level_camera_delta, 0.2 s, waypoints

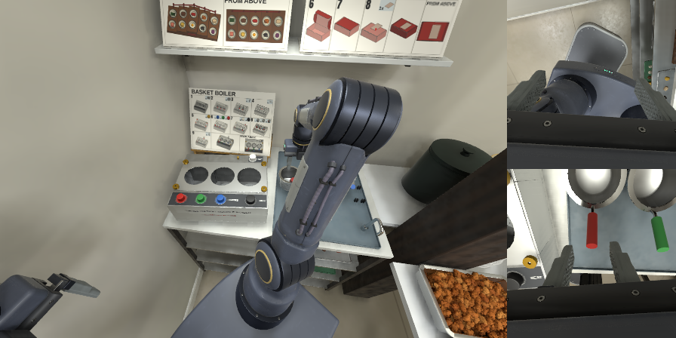R 168 532 492, 0 100 -2, 100 0 -1, 44. L -312 383 -3, 0 100 0, 40 0 92, 110. Base. Head -47 48. Camera 767, 0 74 67, 100 0 0

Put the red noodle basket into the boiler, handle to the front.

R502512502502515500500 L500500500 B500500500
